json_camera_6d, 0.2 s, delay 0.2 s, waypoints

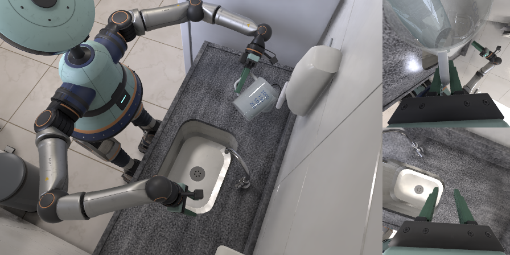R 9 256 920, 41 43 81, -15 90 -40, 40. L 179 -145 1086, -39 91 14, 4 17 -98, 12. Camera 1282, -4 -42 -91
{"right": {"position": [0.009, 0.256, 0.920], "rotation": [0.901, -0.041, -0.431, -0.151, 0.904, -0.400], "gripper": 0.040}, "left": {"position": [0.179, -0.145, 1.086], "rotation": [0.921, 0.374, 0.105, 0.042, 0.173, -0.984], "gripper": 0.012}}

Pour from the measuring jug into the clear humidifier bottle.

{"right": {"position": [0.009, 0.256, 0.920], "rotation": [0.901, -0.041, -0.432, -0.151, 0.904, -0.400], "gripper": 0.040}, "left": {"position": [0.181, -0.149, 1.082], "rotation": [0.911, 0.393, 0.123, 0.073, 0.139, -0.988], "gripper": 0.000}}
